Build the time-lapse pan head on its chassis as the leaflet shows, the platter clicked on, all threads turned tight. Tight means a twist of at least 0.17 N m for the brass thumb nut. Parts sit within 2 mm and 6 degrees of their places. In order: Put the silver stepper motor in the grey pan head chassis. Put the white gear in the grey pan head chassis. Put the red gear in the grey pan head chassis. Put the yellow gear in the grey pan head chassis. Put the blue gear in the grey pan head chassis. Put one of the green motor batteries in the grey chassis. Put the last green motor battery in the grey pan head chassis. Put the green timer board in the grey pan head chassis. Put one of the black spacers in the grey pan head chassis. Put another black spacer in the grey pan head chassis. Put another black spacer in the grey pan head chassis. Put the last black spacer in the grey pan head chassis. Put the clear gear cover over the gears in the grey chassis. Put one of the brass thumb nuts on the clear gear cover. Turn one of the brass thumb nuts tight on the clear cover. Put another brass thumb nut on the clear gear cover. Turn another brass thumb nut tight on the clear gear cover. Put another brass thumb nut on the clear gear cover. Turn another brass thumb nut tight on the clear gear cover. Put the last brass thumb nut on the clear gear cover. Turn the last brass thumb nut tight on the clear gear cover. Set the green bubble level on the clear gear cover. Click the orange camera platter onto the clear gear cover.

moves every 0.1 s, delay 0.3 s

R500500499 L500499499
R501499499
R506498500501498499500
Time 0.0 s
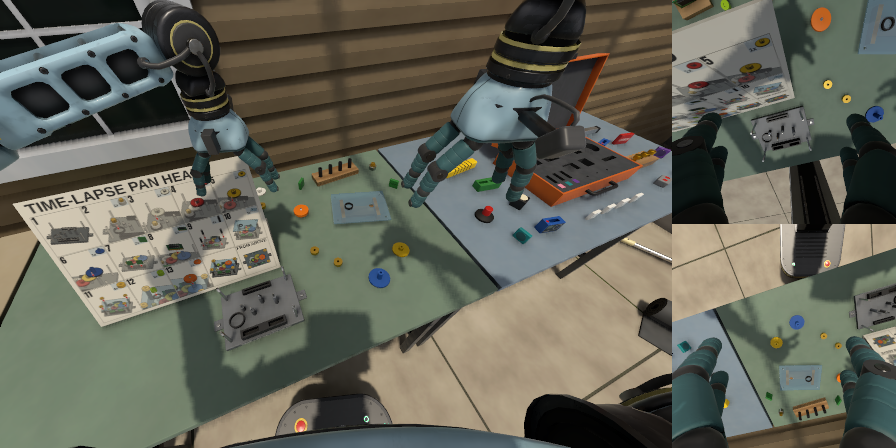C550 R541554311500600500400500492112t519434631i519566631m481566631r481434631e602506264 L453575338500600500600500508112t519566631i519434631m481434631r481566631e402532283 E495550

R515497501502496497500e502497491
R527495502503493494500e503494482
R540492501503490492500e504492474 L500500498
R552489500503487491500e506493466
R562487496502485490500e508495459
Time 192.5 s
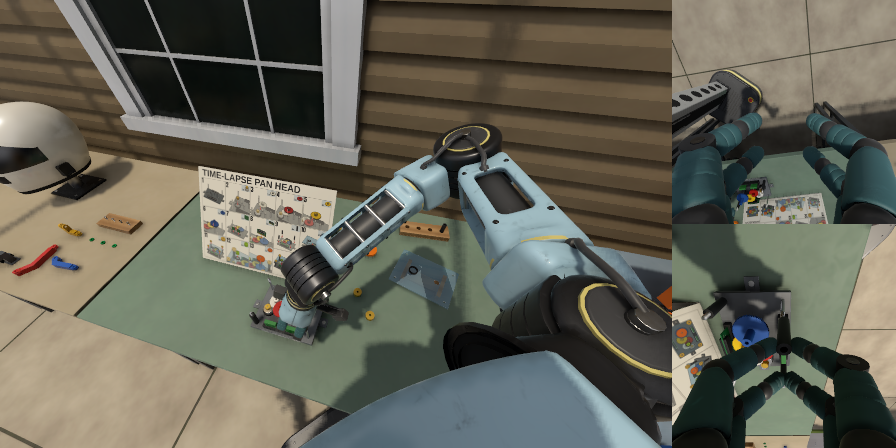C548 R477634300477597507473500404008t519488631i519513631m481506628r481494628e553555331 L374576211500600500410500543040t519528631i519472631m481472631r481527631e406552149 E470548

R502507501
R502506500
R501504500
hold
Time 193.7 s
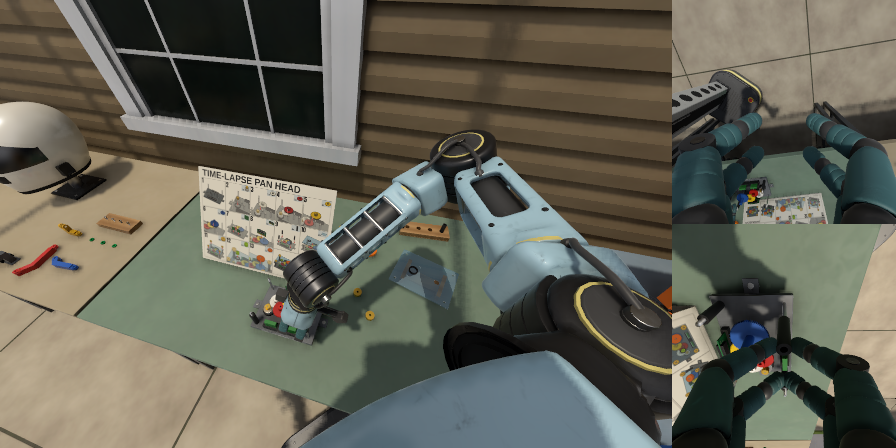C548 R477640300477597506473500404008t519488631i519513631m481506628r481494628e552559331 L374576211500600500410500543040t519528631i519472631m481472631r481527631e406552149 E470548

R502521500
R502514500
R501508500
hold
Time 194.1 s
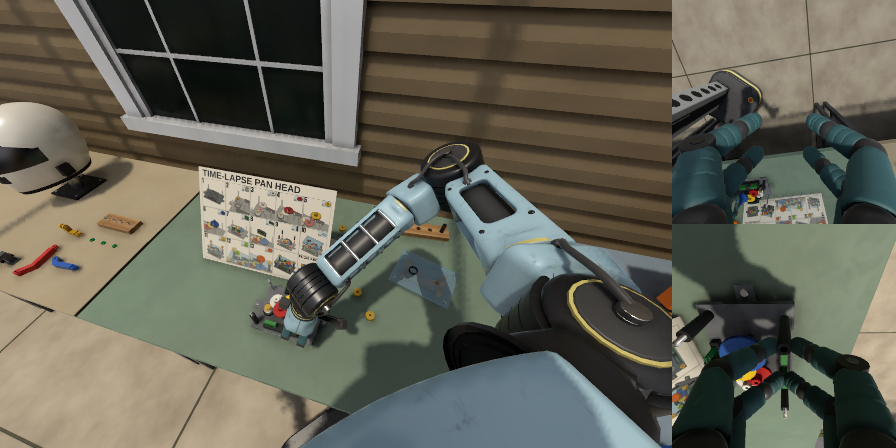C548 R477650300477597506473500404008t519488631i519513631m481506628r481494628e550564331 L374577211500600500410500543040t519528631i519472631m481472631r481527631e406552149 E470548

hold
hold
Rt500506498i500489496m500495498r500505498
Rt500502499i500496499m500498499r500502499
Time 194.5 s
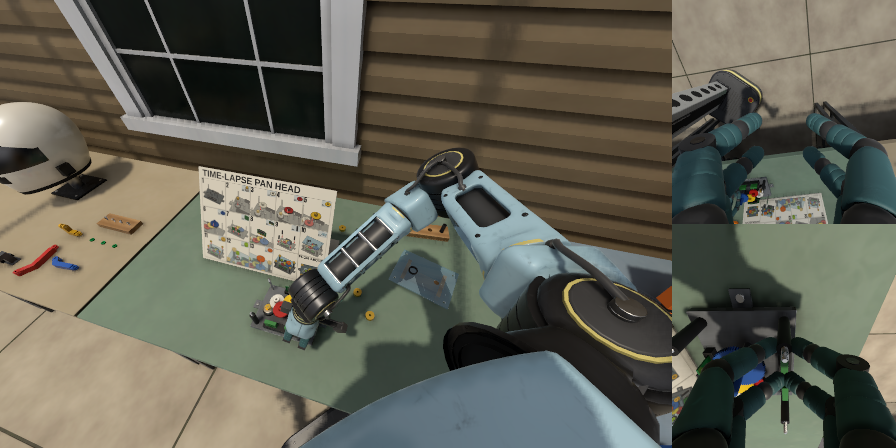C548 R477653300477597506473500404009t519488631i519513631m481506628r481494628e549565330 L374577211500600500410500543040t519528631i519472631m481472631r481527631e406552149 E470548

Rt500499500i500501500m500501500r500499500
Rt500497500i500503500m500503500r500497500
Rt500495500i500505500m500505500r500495500
hold
Ri500502500m500505501r500495501
Rm500505501r500494501
Rt500499500m500506502r500494502
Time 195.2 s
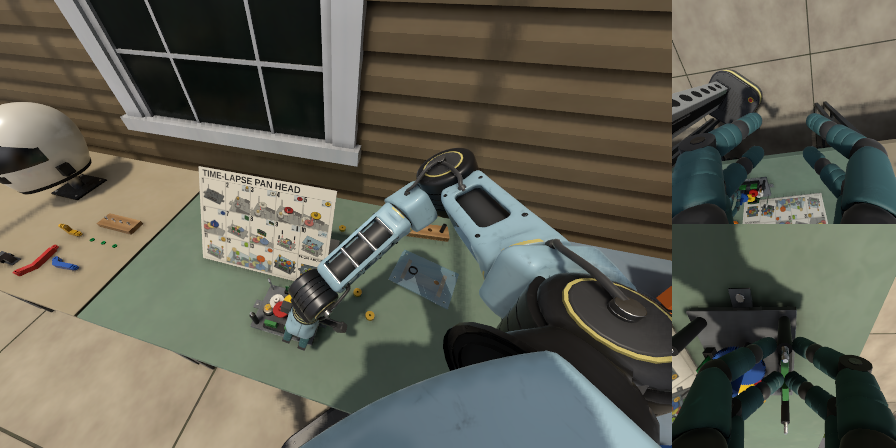C548 R477653300477597506473500404016t519484631i519517631m481510629r481490629e549565330 L374577211500600500410500543040t519528631i519472631m481472631r481527631e406552148 E470548

hold
Ri500501500m500504501r500497501
Rm500502501r500498501
hold
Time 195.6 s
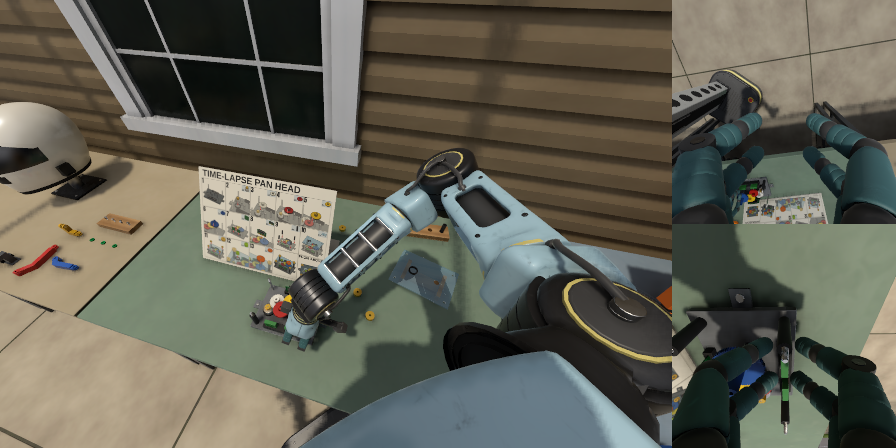C548 R477653300477597507473500404020t519482631i519518631m481515630r481484630e549565330 L374576211500600500410500543040t519528631i519472631m481472631r481527631e406552148 E470548

hold
R501493499r500499500
R502486500
R504474502
R507466505500501500500t500498500i500501500m500502500r500498500e513480502
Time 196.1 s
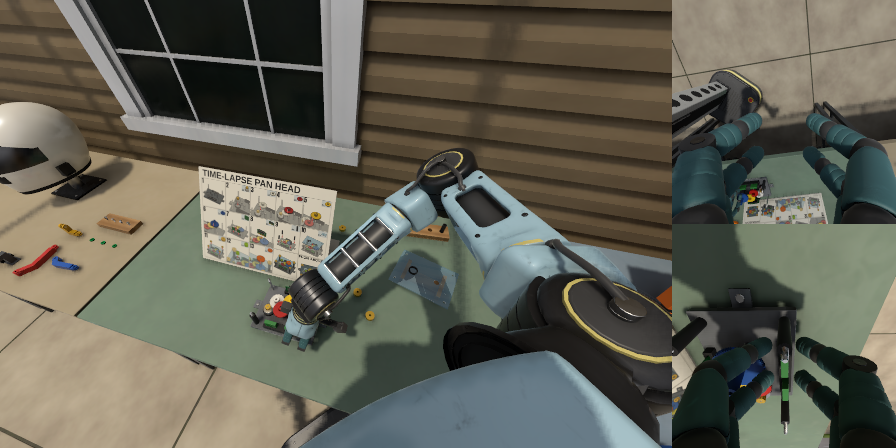C548 R477652300477597506473500404021t519482631i519519631m481518631r481482631e549565330 L374577211500600500410500543040t519528631i519472631m481472631r481527631e406552148 E470548

R517466513500504500500e526476501
R529472522500507500500e541479497
R543483534500510500500e557485490
R554493542500513500500e568490482
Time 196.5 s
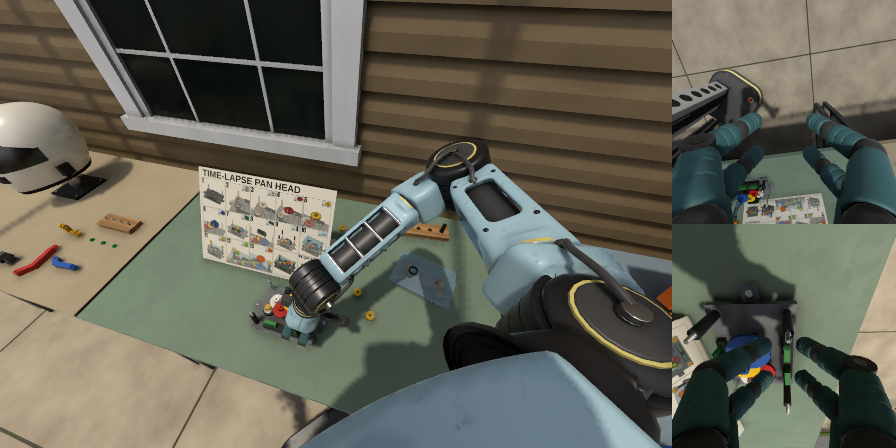C548 R479642302477597507471500404023t519480631i519519631m481519631r481481631e554559331 L374576211500600500410500543040t519528631i519472631m481472631r481527631e406552148 E470548

R561499547500514500500e572492474
R564501549500515499500
R564503550500515499500
R564503550500515499500
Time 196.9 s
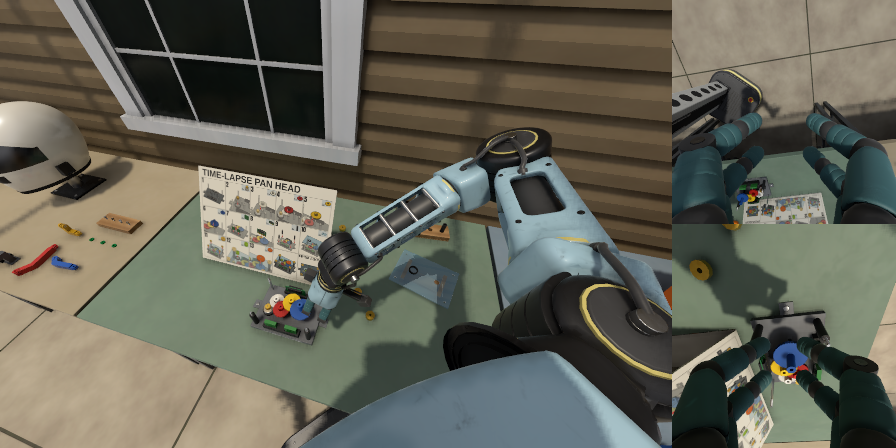C548 R495638315477597510459500409024t519480631i519520631m481520631r481480631e575554326 L374576211500600500410500543040t519528631i519472631m481472631r481527631e406552148 E470548

R565503550500515499500
R566503550500516499500
R566503550501516500500
R566503550501516500500
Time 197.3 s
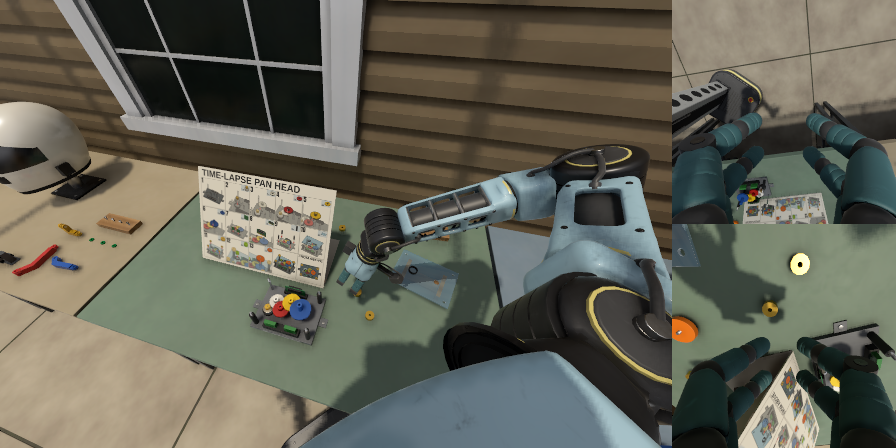C548 R515639332480597513444499417024t519480631i519520631m481520631r481480631e596555312 L374576211500600500410500543040t519528631i519472631m481472631r481527631e405552149 E470548

R566503550501515499500
R565503550501515499500
R565503550500515499500
R565503550500516499500
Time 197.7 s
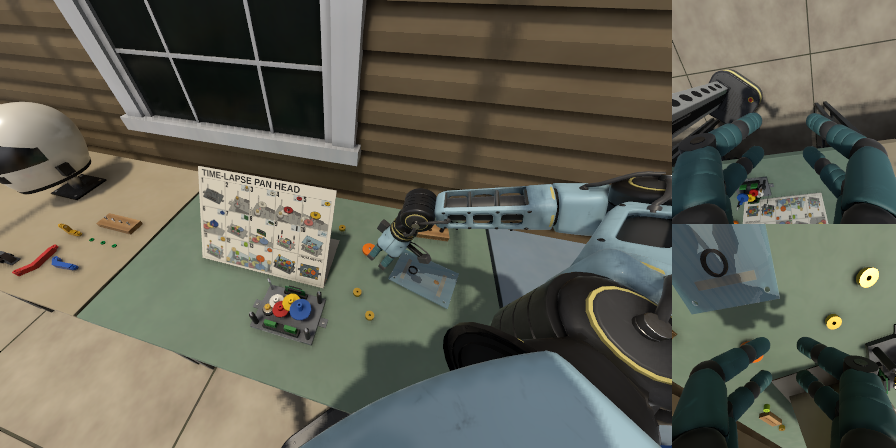C548 R537640349482597516431499428024t519480631i519520631m481520631r481480631e605556301 L374576211500600500410500543040t519528631i519472631m481472631r481527631e405552149 E470548

R565502550501516499500
R564502550501515499500
R564502550501515499500
R564502549501515499500
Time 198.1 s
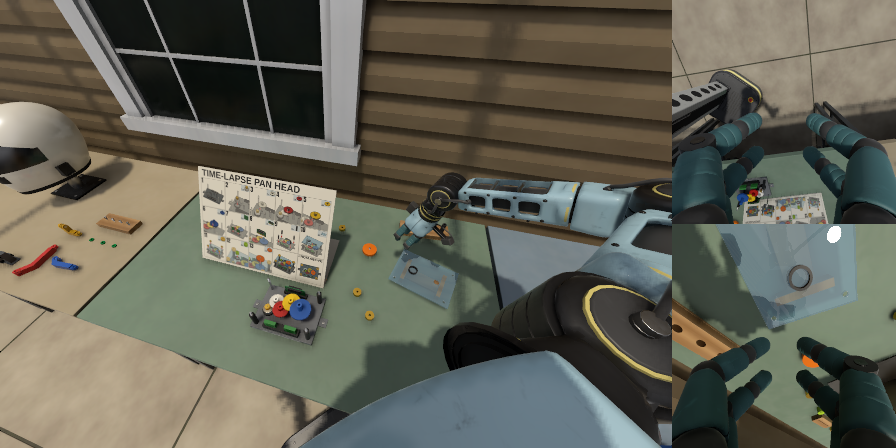C548 R561641368486597519418499443024t519480631i519520631m481520631r481480631e606556298 L374576211500600500410500543040t519528631i519472631m481472631r481527631e405552149 E470548

R561501547501515499500
R556501543501513499500
R544500534502511499500
R531500524502508499500
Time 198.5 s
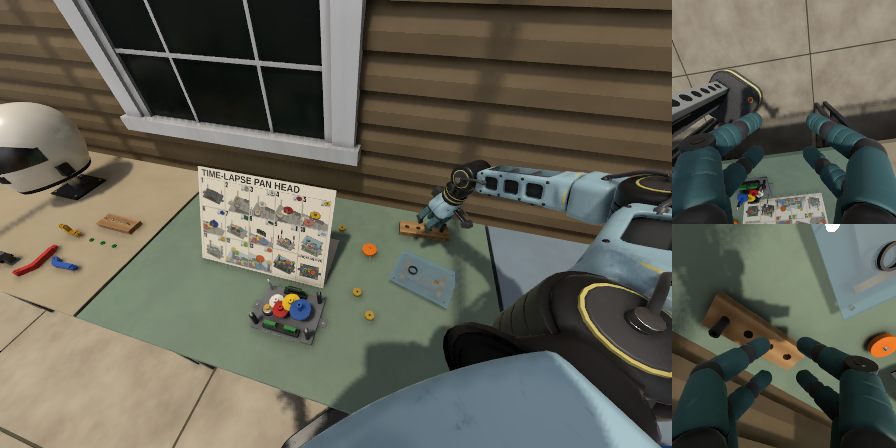C548 R579642382489597520410499456024t519480631i519520631m481520631r481480631e603556304 L374576211500600500410500543040t519528631i519472631m481472631r481527631e405552148 E470548

R518500514e491499510
hold
hold
hold
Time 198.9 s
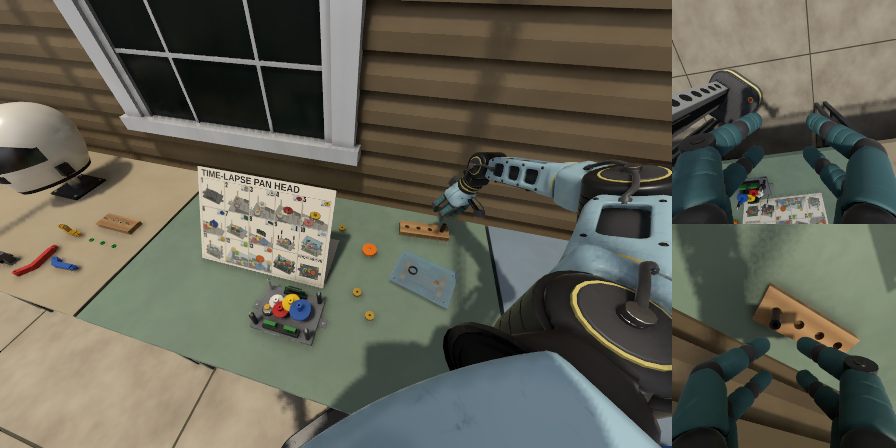C548 R591642391491597522406499465024t519480631i519520631m481520631r481480631e598557309 L374576211500600500410500543040t519528631i519472631m481472631r481527631e405552148 E470548

R500499499
hold
R500503499
R501510498
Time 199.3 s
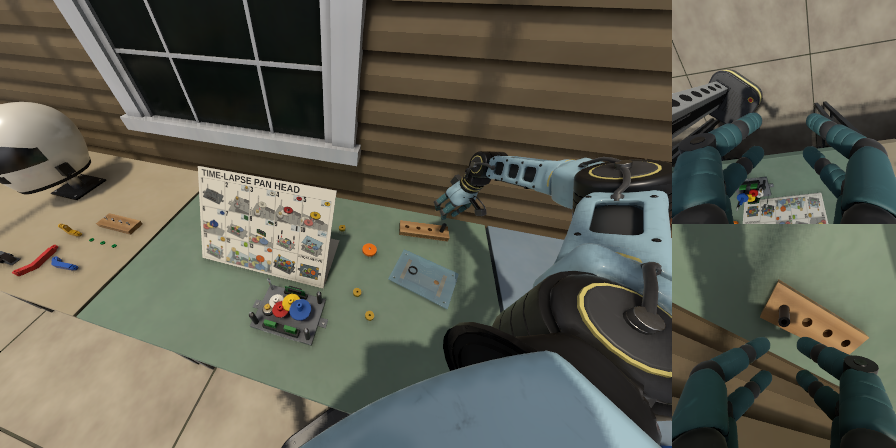C548 R592642392492597523406500466024t519480631i519520631m481520631r481480631e597556310 L374576211500600500410500543040t519528631i519472631m481472631r481527631e405552148 E470548

R501519498
R501527498
R501528498
R501522498
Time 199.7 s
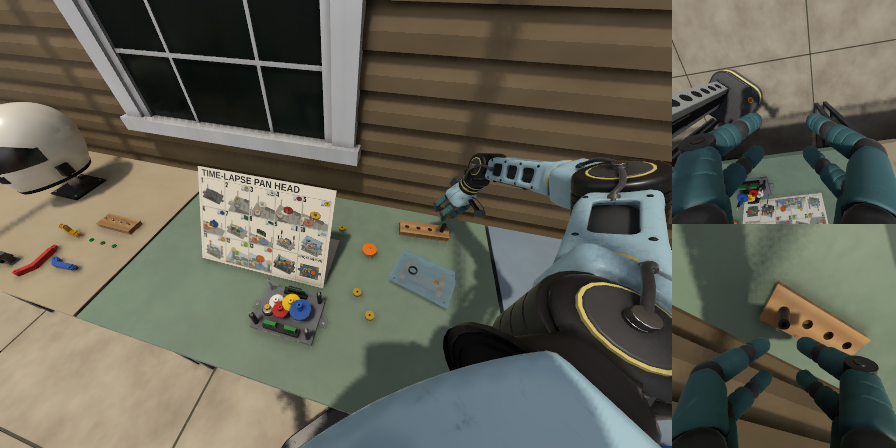C548 R592647392492597523406500466024t519480631i519520631m481520631r481480631e596557311 L374576211500600500410500543040t519528631i519472631m481472631r481527631e405552148 E470548

R501513499
hold
hold
hold
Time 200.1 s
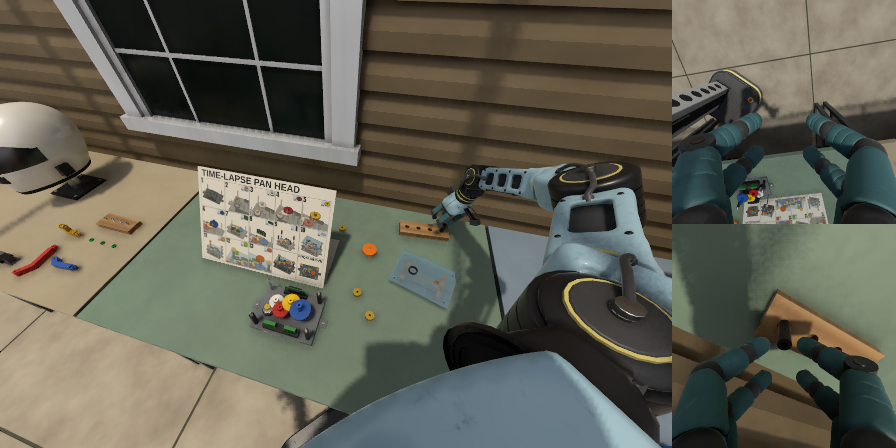C548 R593654391492597523406500466024t519480631i519520631m481520631r481480631e593560314 L374576211500600500410500543040t519528631i519472631m481472631r481527631e405552148 E470548

Rt500509500i500495500m500495500r500505500
hold
Rt500504500i500495500m500495500r500505500
Rt500503500i500495500m500495500r500505500
Rt499500500i500498500m500497500r500503500
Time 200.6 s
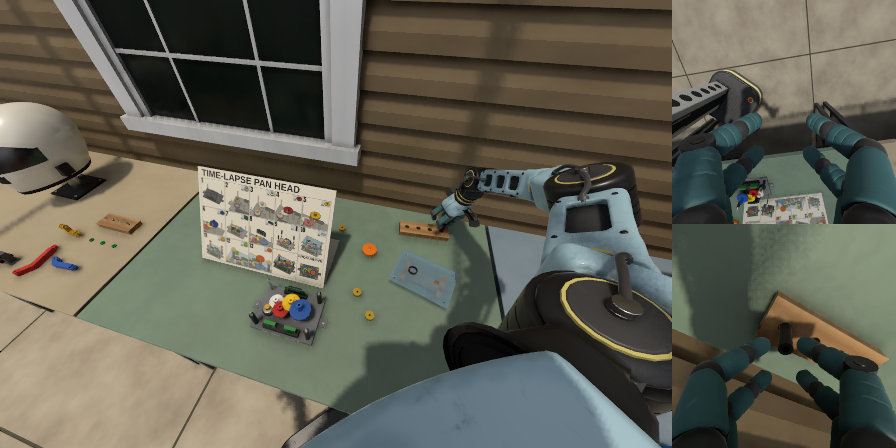C548 R593654391492597523406500466015t519486631i519517631m481517631r481483631e593560314 L374576211500600500410500543040t519528631i519472631m481472631r481527631e405552148 E470548

Rt500504499i500494498m500495498r500505498
Rt500507497i500489495m500490496r500509496
Rt500510496i500486493m500487494r500512494
Ri500487494m500490495
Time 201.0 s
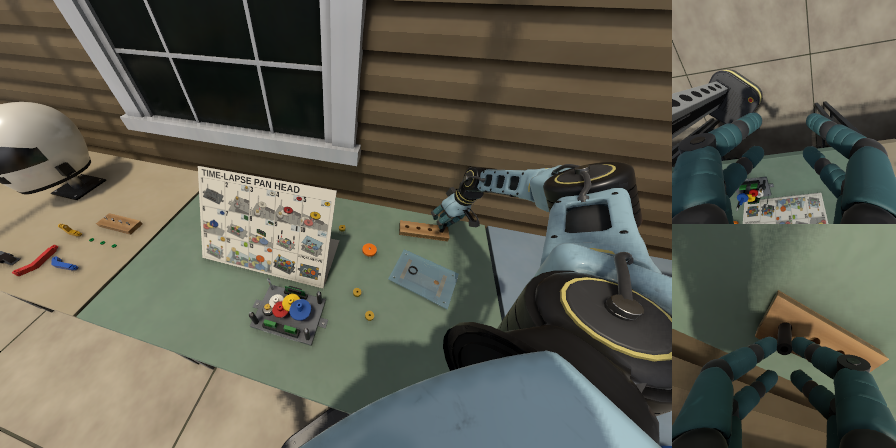C548 R593654391492597523406500466011t518487631i519514631m481513631r481487631e593560314 L374576211500600500410500543040t519528631i519472631m481472631r481527631e405552148 E470548

Ri500487495r500507497
hold
Rm500494498
hold
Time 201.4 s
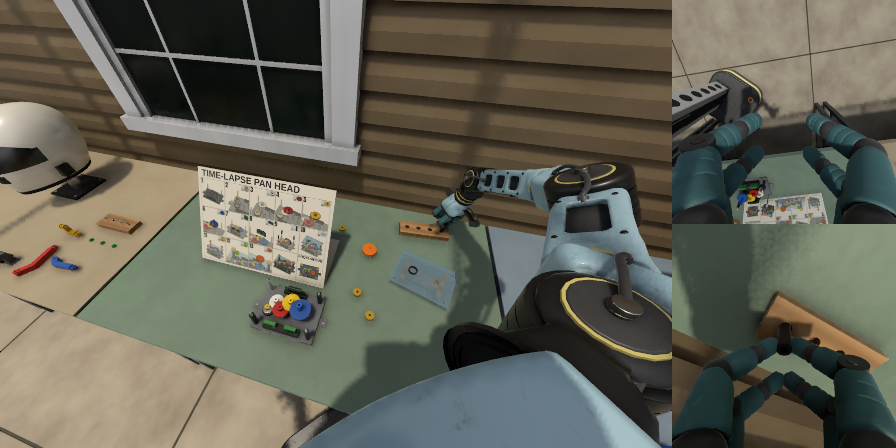C548 R593654391492597523406500466008t518489630i519513630m481506628r481493628e593560314 L374576211500600500410500543040t519528631i519472631m481472631r481527631e405552148 E470548

hold
hold
hold
R499499498
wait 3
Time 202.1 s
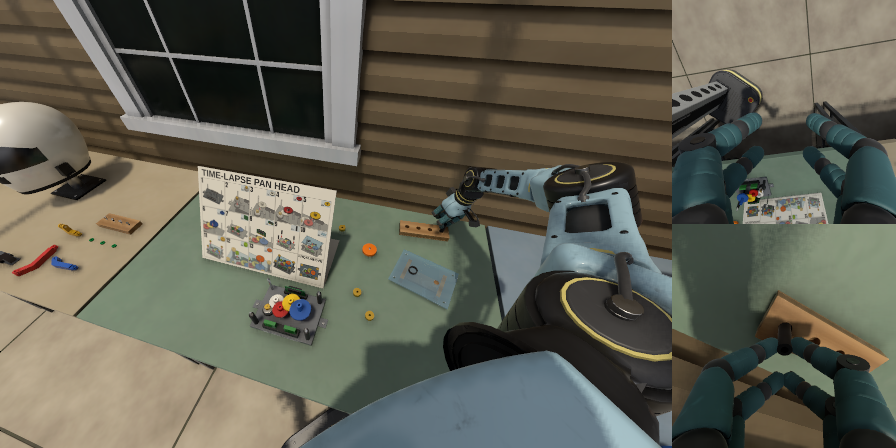C548 R593654391492597523406500466008t518489630i519513631m481506628r481494628e593560314 L374576211500600500410500543040t519528631i519472631m481472631r481527631e405552148 E470548

R500494499
R500488499
R499478498
R497470497
